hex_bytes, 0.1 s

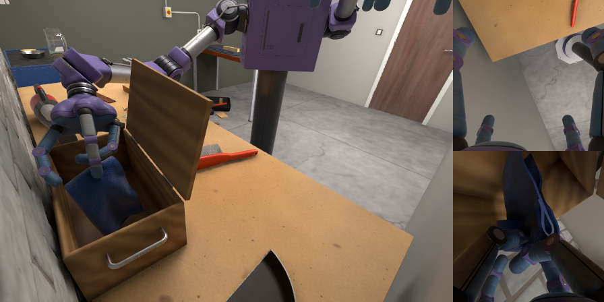R -265 310 378, 35 59 -73, 38 -80 -47, 6, tips 0 -9 178, -23 0 138, 3 17 181, -68 0 179. L 289 -22 528, 0 100 0, -92 0 39, 195, tips 0 110 179, 110 0 179, 0 -110 179, -110 0 179. Camera 478, 3 54 84, 100 -5 0

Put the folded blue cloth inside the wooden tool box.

82578B7BF8C48227BDFFF800800800800800800800800800800800800800800800800800800000800800800800800800800800800800800800
